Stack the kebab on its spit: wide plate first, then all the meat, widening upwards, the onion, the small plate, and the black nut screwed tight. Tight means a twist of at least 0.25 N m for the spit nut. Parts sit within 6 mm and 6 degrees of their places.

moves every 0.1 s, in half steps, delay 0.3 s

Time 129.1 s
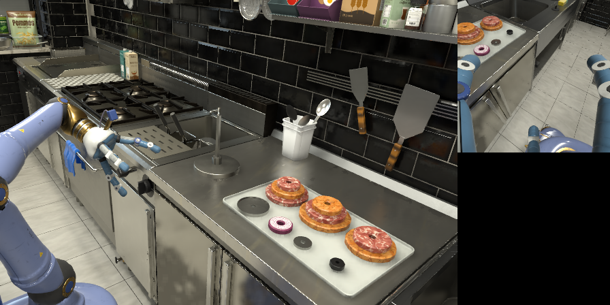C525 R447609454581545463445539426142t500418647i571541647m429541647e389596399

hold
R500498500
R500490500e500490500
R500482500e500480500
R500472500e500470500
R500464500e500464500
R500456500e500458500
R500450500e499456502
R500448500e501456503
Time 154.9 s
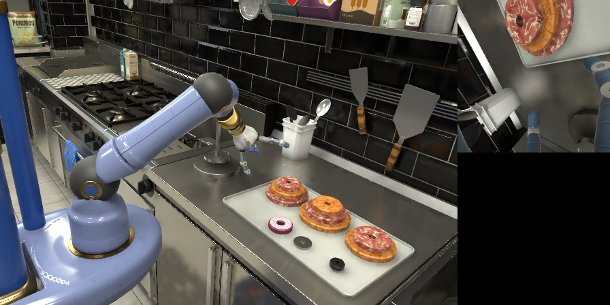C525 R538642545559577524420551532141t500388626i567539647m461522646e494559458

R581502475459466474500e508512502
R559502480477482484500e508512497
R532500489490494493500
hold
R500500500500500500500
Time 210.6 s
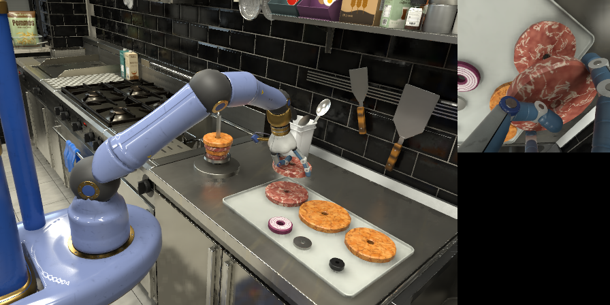C525 R550635529523595520577470556104t500525607i569534648m430535647e490553451

R434442563502488501500
R428444561500488500500
R427446562500488500500e480490532
R426446564500488500500e482496533
R431448564500490500500
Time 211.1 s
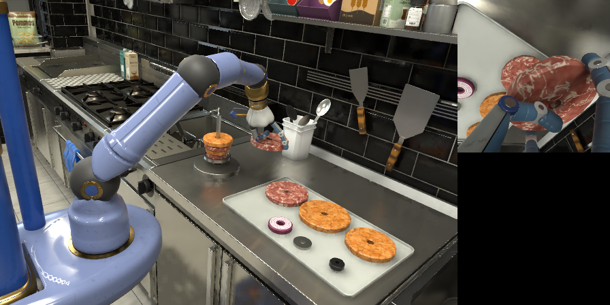C525 R532620545520595522571470564104t500525607i569534648m430535647e483547459

R430450566500490500500
R426454570502490501500
R423462571502492501500
R420472572500492500500
R421480571501494498500
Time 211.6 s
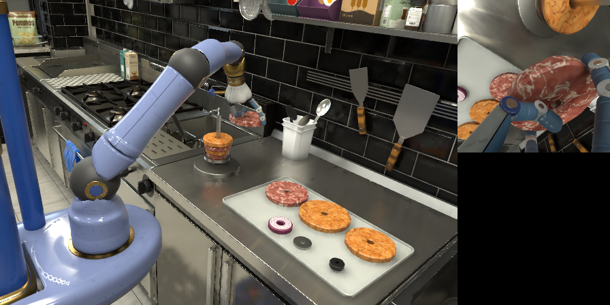C525 R512607563518595524564470571104t500525607i569534648m430534647e477547470

R432488562501496498500e478520554
R449494551e484520546
R472498531e489512528
Re494502508
hold
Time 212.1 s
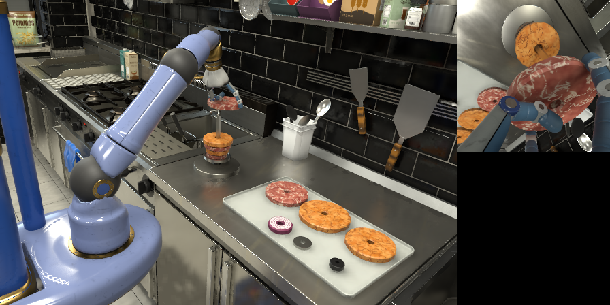C525 R493601581517596524560471574104t500525607i569534648m430534647e471552485

hold
R501512503
R500526504
R501538503
R502540501
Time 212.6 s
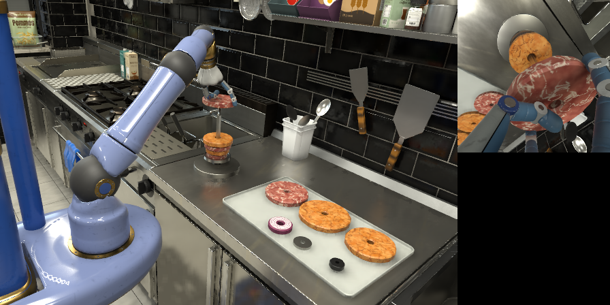C525 R491602583517595525560470574104t500525607i569534648m430534647e470552487

R500540500
R500540500
R502542501
R503544499
R503560499
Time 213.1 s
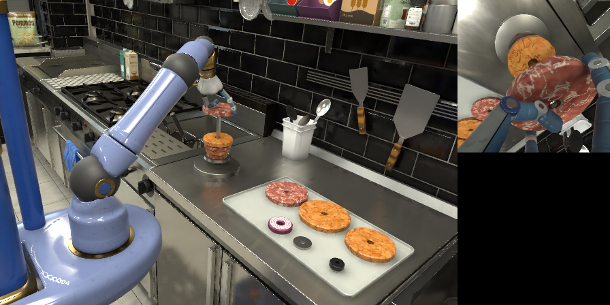C525 R491612584517595524560470574104t500525607i569534648m430534647e472554486

R502574501502500501500
R502572501e519520503
R503556499t500499499
R503540499t500498497
R503526499
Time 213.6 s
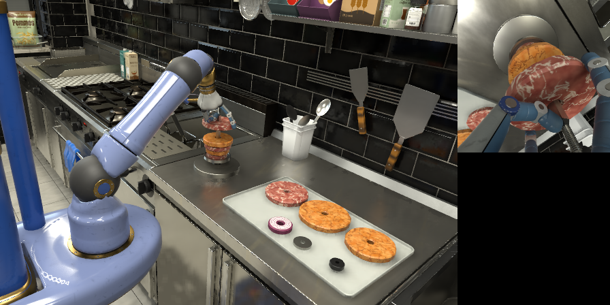C525 R491628584517595525560470574104t500525606i569533648m430533648e476557487

R503514499t500500501
Rt500501502
Rt500501500
hold
Ri507504498m493504498
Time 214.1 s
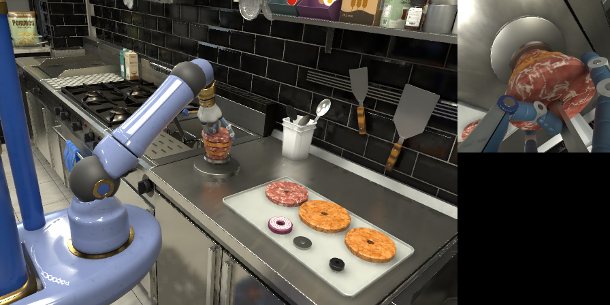C525 R491636584516595525560470574102t500524605i569533648m430533648e477559487

Ri513508494m487508494
Ri516510491m483511490
R500500500t500500501i513510492m488509493
Rt500499499i503504498m498503498
Ri497500502m504499502
Rt500499500i495498503
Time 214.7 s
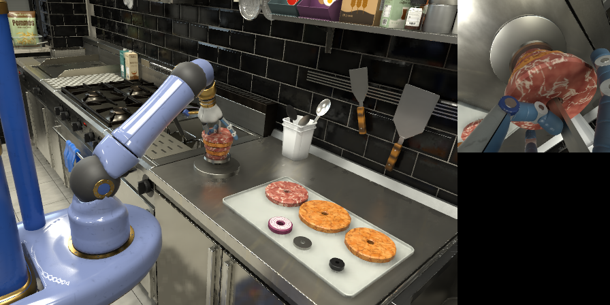C525 R492636584517595525560470574124t500524604i583541642m417542641e477559487

Rt500501504i496501501m502501501
Rt500502506m502502500
Rt500501507i499503500m502502500
R500500500t500501508m501502500
Rt500500510i500501500
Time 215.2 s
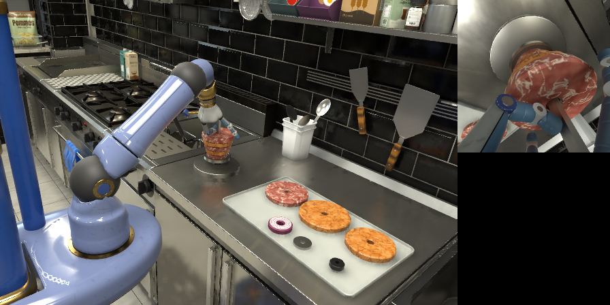C525 R492636584517595525560470574123t500525606i580544642m419544642e477559487

Rt500499509
R500502500
R486496482t500498505
R470488461t500497505
R459486438t500499499
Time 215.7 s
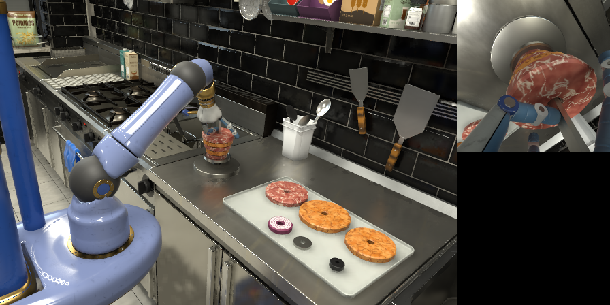C525 R491636584517595526560470574124t500525618i580546642m420546642e477558487

R463494422497498501500t500501495
R493502410496494500500t500502494e498456430
R528506402495492502500t500501496e513468424
R560510400494490504500e522480424
R577512402492490503500e526492428
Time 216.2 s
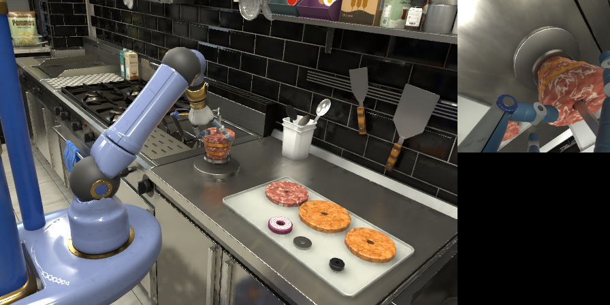C525 R484635567517595525558470575124t500524617i580546642m420546642e474546473

R583514407490488502500e531502433
R583516407490486502500
R585516408490484502500
R587518409490484502500
R587518409492484503500e533522441
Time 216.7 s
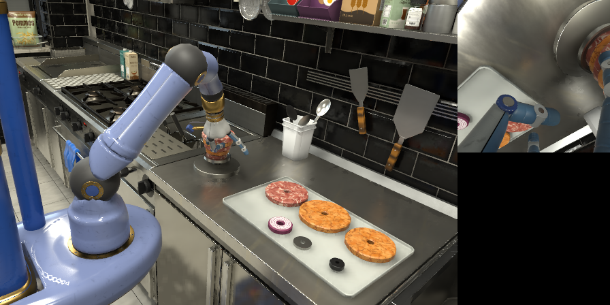C525 R502638542513597521550475583124t500525615i580546642m420546642e480544454

R586518411492484503500e534526443
R588518407490484502500e533530445
R589520405490484502500
R590520406490482502500
R588518407492482503500
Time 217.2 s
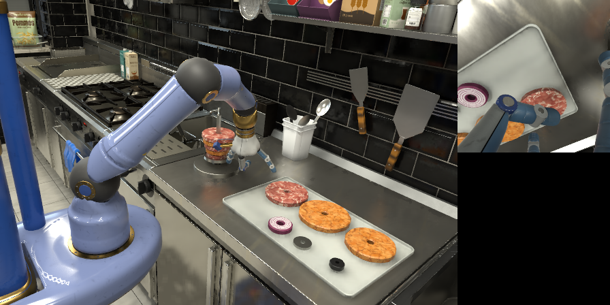C525 R525643517508598515538483591124t500525615i580546642m420546642e488549439

R585518408492484503500e528542460
R584520405492484503500e527544462
R586520406492484503500e527546468
R585518408493486501500e525544477
R586516411493486501500e526548484
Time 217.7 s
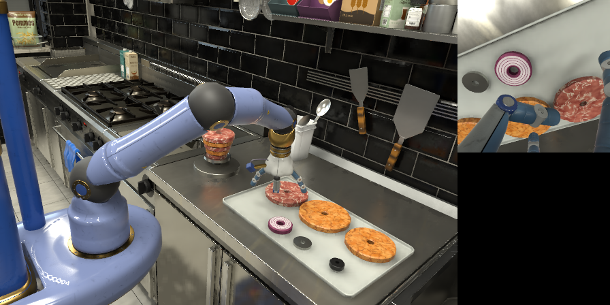C525 R547648491502600510523490597124t500525615i580546642m420546642e496560427

R587516413493488501500e529554492
R586516415495490502500
R583516416496490500500
R567514430496492500500
R548512448
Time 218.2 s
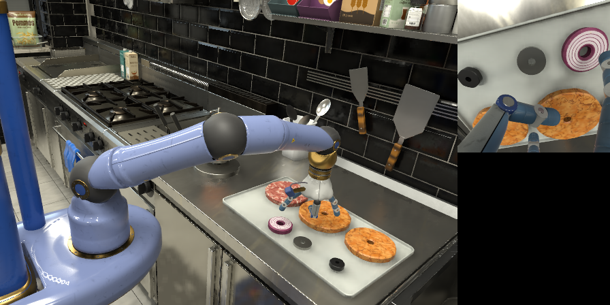C525 R569653466498600505511495599124t500525615i580546642m420546642e503574423

R526506475
R509500491
hold
hold
R502500501
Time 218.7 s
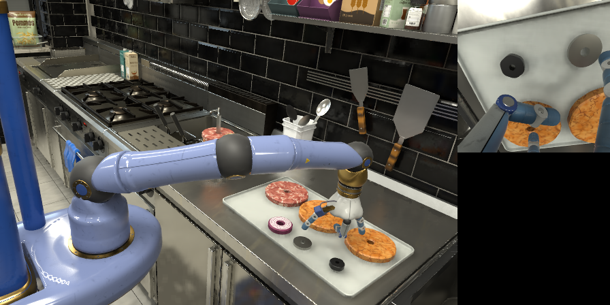C525 R580655454497600503508497600124t500525615i580546642m420546642e507583425

hold
Rt500496506i501501499m499501499
Rt500470527i505503496m495503496
Rt500425536i510506492m490506492
Rt500387511i513508489m487507489
Rt500405488i511506490m489506490
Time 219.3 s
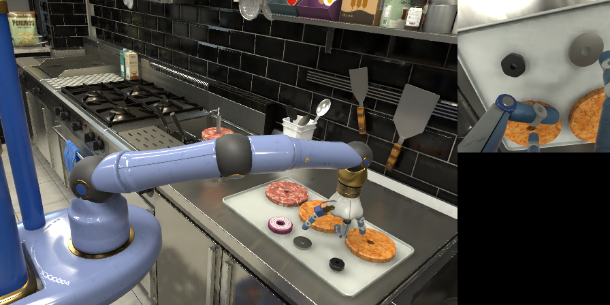C525 R580655455498600503508497600121t500516626i582547641m418547641e507582425

Rt500443477i506504494
Rt500477485
Rt500493494
Rt500498497
hold
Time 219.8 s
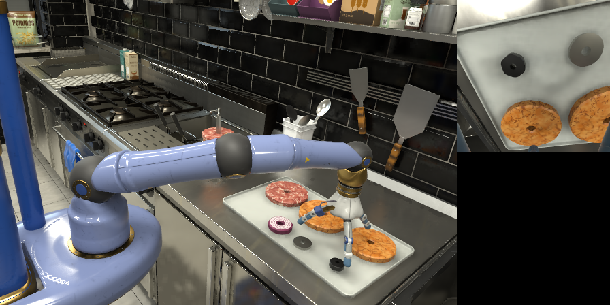C525 R580655455498600503508497600142t500393630i595555629m405555629e507582425

B502499500
B509498500
B518496500
B526494500
B532492500
B536491499
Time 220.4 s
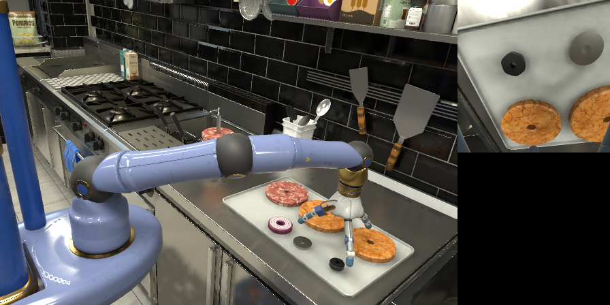C525 R582655455498600503508497600142t500391627i595555629m405555629e511582427

B539491499
B539491499
B536491500
B530492500
B522495500
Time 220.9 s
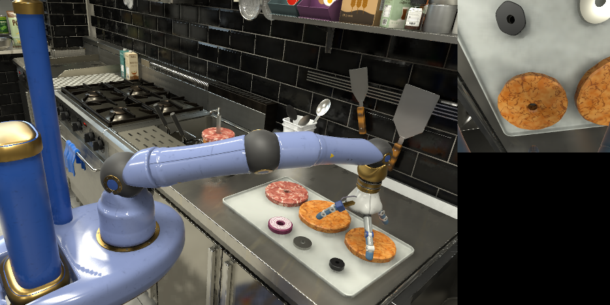C525 R599655463498600503508497600142t500391627i595555629m405555629e528582435

B513497500
hold
hold
hold
hold
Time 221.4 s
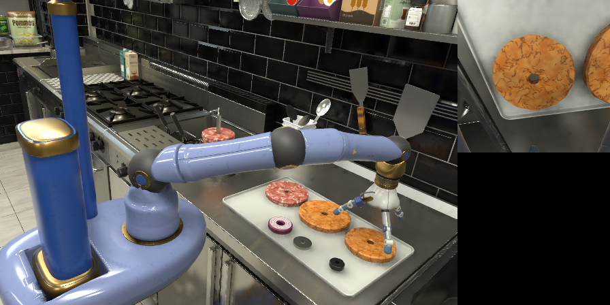C525 R610656469498600503508498600142t500391627i595555629m405555629e537582439

hold
hold
R499520502t500505504i496497503m505498503
R501538503t500510509i491494507m510494507
R502546501t500512510i489494508m511494509
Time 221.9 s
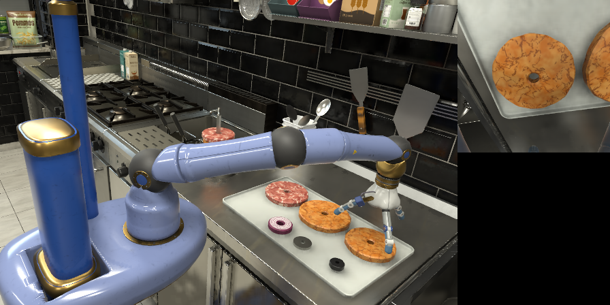C525 R610655468498600503508497600142t500391627i595555629m405555629e537582439

R500540500t500513509i490494507m511494508
R498530499t500513509i492495506m509495507
R498520499
R500510500t500502502i496498504m505497504
Rt500502501i496498503m504497503
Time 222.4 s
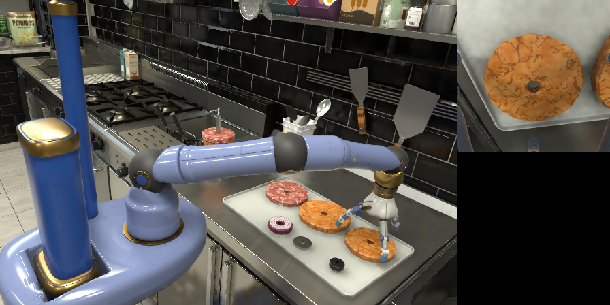C525 R610665469498600503508497600142t500407639i583548638m418547639e538586439

R500500500i495497503
Rt500507502i489494505m511494505
Rt500500501i497498502m503499502
Rt500501501i498499502m503498502
Rt500501501i496498501m505497500
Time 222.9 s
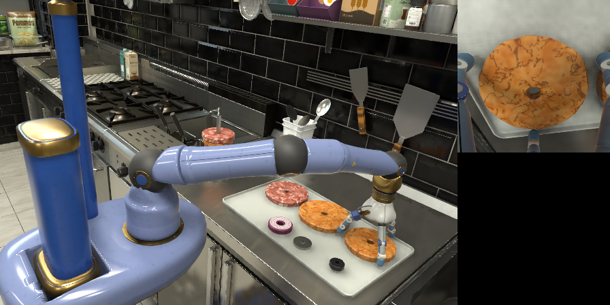C525 R610667469498600503508497600142t500414644i576543643m425543644e538587439

Rt500505501i496498501m505497500
Rt500505501i496498501m504498500
Rt500506500i495497500m499501500
Rt500505500
Rt500504500i496498500
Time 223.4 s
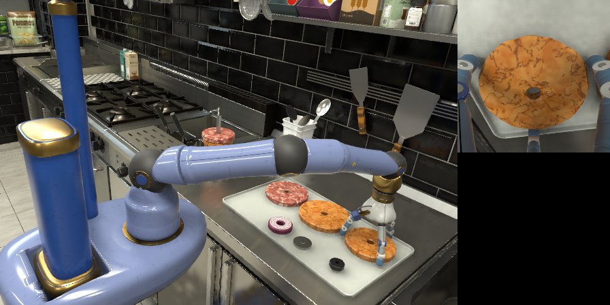C525 R610667469498600503508497600142t500418646i569540647m433539647e538587439

Ri498499501m502499501
Rt500513504i481489504m520488505
Rt500527504i462478502m538478504
Rt500537502i451471497m549472499
hold
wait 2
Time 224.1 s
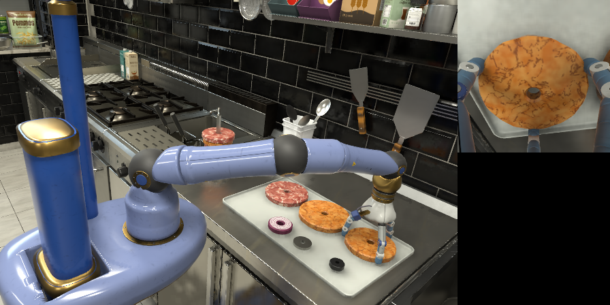C525 R610667469498600502508498600132t500427648i564537647m435538648e538587439

hold
R498478499
R493456505
R473442527501496498500
R452440552500492500500e479446492
R438446568500488500500
R432452571500486500500
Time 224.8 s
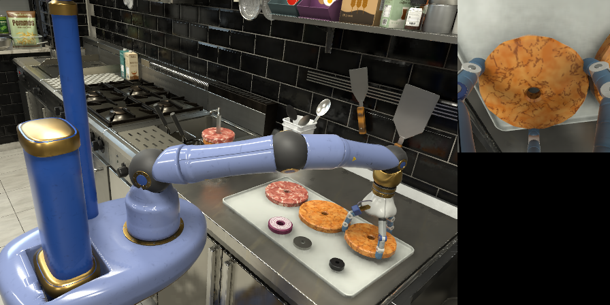C525 R608660471498600503507497600132t500426648i564536647m435538648e537582438

R427456573502486501500
R424456574501486503500
R427456573501484503500
R430456575501482503500e481466517
R433456574502480501500e484472519
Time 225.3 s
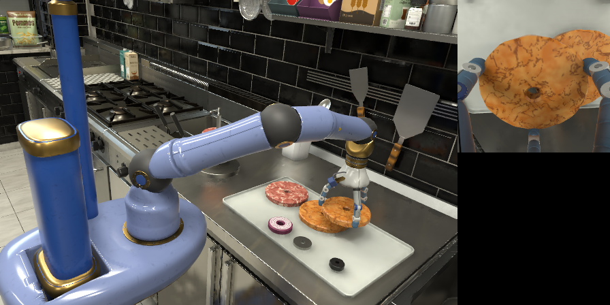C525 R590648489499600502495498600132t500426648i564536647m435538648e530566439

R435456571500480500500e483470521
R434454568499480502500
R432452567501480503500
R430452571502478501500
R425452572500478500500
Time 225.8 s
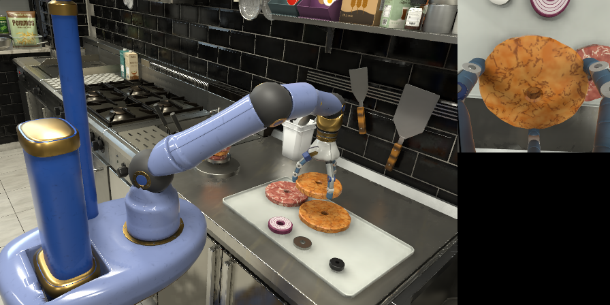C525 R572637507498600501478498598132t500426648i564536647m435538648e525557445

R424454574499478502500e485482535
R425454577501478503500e489488537
R429456577502478501500e489490541
R429458577500478500500
R430460575500480500500
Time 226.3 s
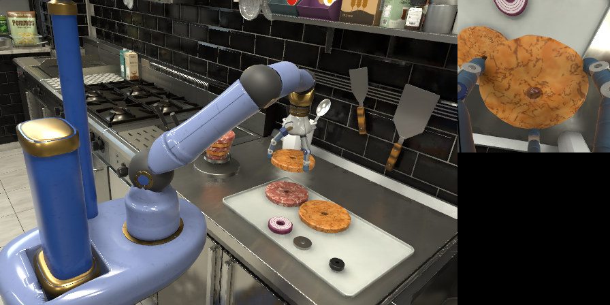C525 R553625526497600501459498591132t500426648i564536647m435538648e520551454

R431460573500480500500
R433458570502480501500
R431456569502480501500e488500552
R428456570500480500500e488504556
R427454572500482500500
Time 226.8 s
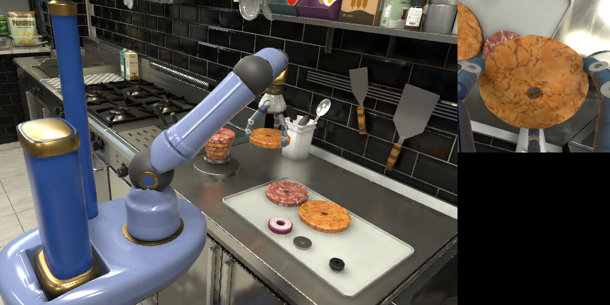C525 R534614545497600501443498582132t500426648i564536647m435538648e516548467

R425454572502482501500
R422456569502484501500
R423464572500484500500t501535501i450472496
R424474574500486500500
R426482575502488501500
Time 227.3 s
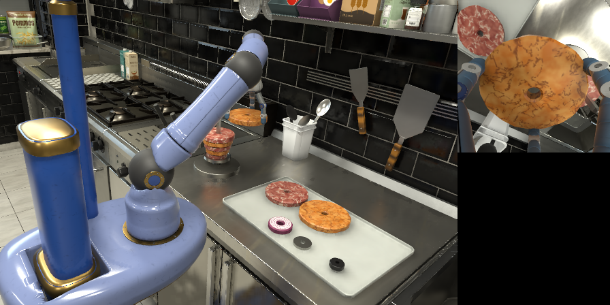C525 R515603563497600500430498571132t500426648i564536647m435538648e510549484

R427484572502490501500e461528576
R437488561
R452496548501496498500
R473498527
hold
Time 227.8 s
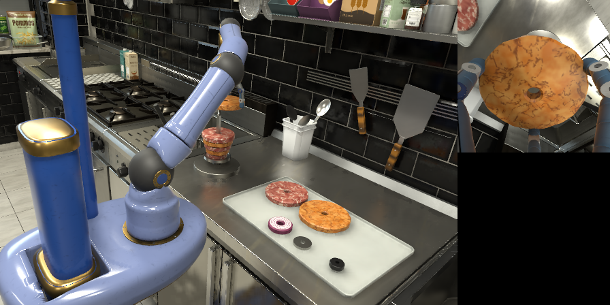C525 R498598580496600500423497564132t500426648i564536647m435538648e502554501

hold
R501496498502500501500
R498500499
R500516500
R501532498
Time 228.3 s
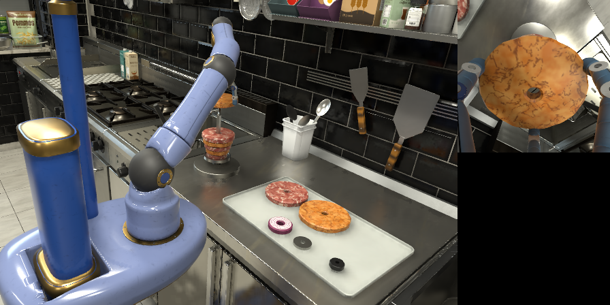C525 R493598585497600500422498563132t500426648i564536647m435538648e497557508

R501542498
R500544500
R501542498
R501542498
R500548496
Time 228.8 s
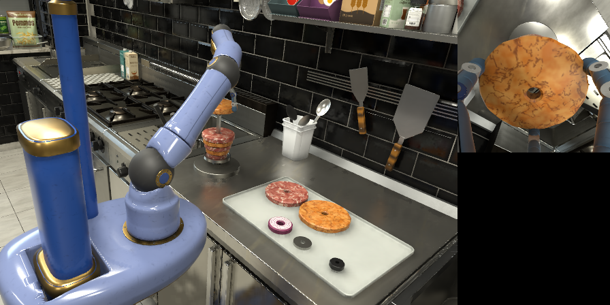C525 R493607585497600500422498563132t500426648i564536647m435538648e500557507

R499556497t501536501m547473499e522516495
R501560498t501535501
R501558498t501536502
R498544499t501535502
R497528501t501535502
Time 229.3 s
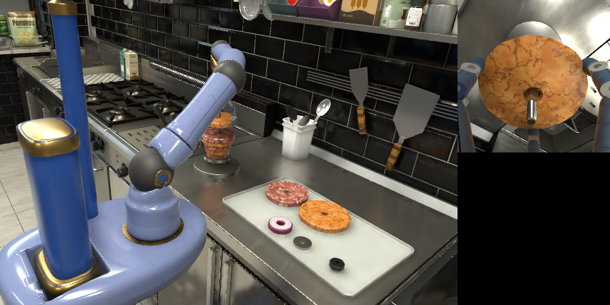C525 R494621585497600500422497563132t500426648i563536647m435538648e505560505

R500512500t501536501
R498502499t501536501i451473496
Rt501536502
Rt501536502
R500498500t501527503i462479501m536480503
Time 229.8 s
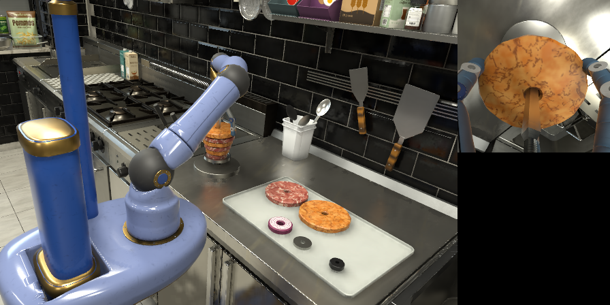C525 R493629585497600500422497563132t500426648i563536647m434537648e506562505

Rt501509502i487493503m512493503
R500500500500502500500t500499500i501500500m499500500
Rt500499500i501501500m499501500
R500498500500502500500t500499500i501501500m499501500
R498496499t500499500i501501500m499501500
R498494499t500494500i504503500m496503499
R502472496500498500500t500488496i510506497m491506495
R510452489t500487493i512507494m488507492
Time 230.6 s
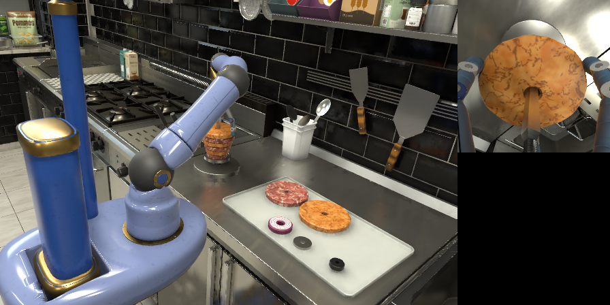C525 R493629585497600500423497564139t500422647i566537647m432539647e506562506

R534466466500496500500m492505494
R565498445500494500500i505503496m497502498e540488446
R585520430500492500500t500499499e551492431
R590532424499492502500i501501499e551496427
R587536422497492501500e547500427
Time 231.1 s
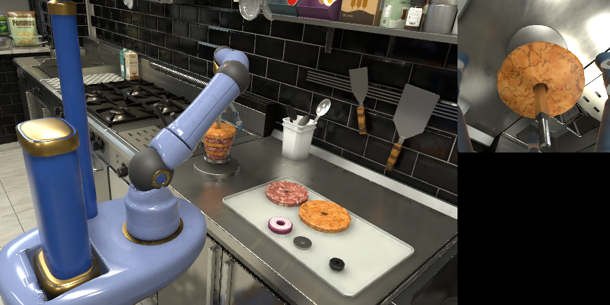C525 R500623578497600501421497562142t500408640i578545642m420546640e509558498

R586540424498490499500e542506432
R588542429498490499500e538510436
R590542428500490500500e537514438
R590540428500490500500e534518439
R589538427498490499500e530518443
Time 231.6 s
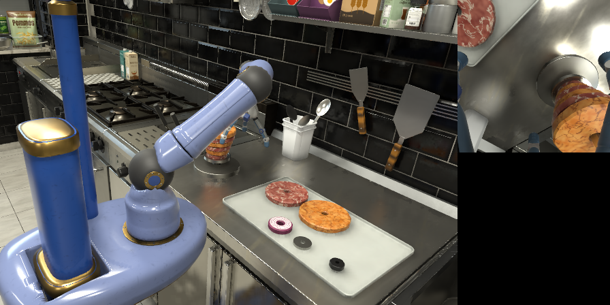C525 R524632558497600500416497555142t500408640i579546641m421546641e521559479

R589536427498490499500e526520446
R590536430500492500500e524524450
R580548436500492500500e524530456
R566560446e523532467
R545564471499496497500e520534485
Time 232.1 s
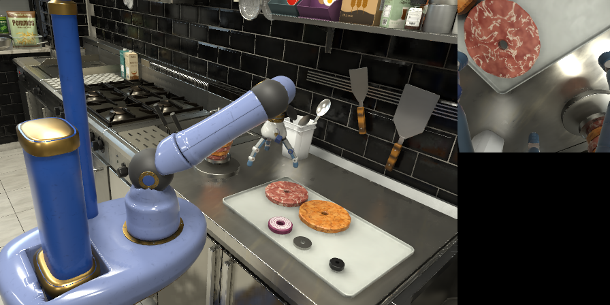C525 R547643539496600500412497547142t500408640i579546641m421546641e529564464

R526554493
R510532503
hold
hold
R498498499500500500500
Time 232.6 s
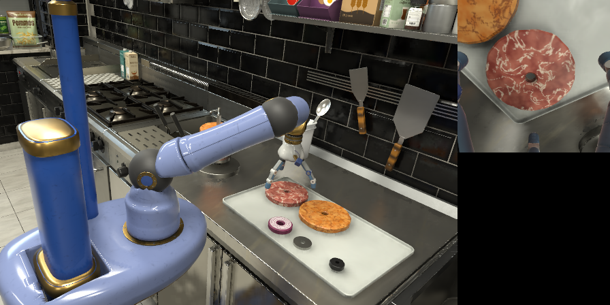C525 R558657532497600499410497544142t500408640i579546641m421546641e534572460

R500502500
R502520501500496500500
R503536499500492500500
R502542501
R501538503500496500500
R502530501
